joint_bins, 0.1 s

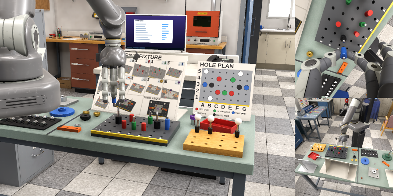R joints -67 29 -40 123 14 46 109, 430 226 130, -1 -4 -100, -37 -93 4, 12, tips 0 -19 175, 30 95 176, 0 16 177, -30 94 176. Torso joints 862. Base. Camera -22 -920 440, 45 86 -26, 89 -46 1

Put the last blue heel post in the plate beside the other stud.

132 135 135 128 138 120 126 1 128 128 128 128 128 128 128 128 128 128 128 128 128 128 128 128
